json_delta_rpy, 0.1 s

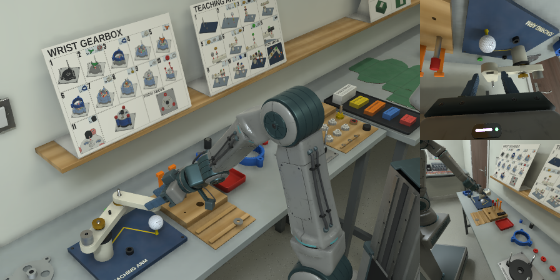R 369 -399 146, 66 -40 -64, 52 86 1, 51. Base. Camera 473 632 989, -21 -82 -54, -97 25 0

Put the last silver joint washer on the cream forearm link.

{"arm": {"position": {"x": -17.0, "y": 1.2, "z": 3.9}}}
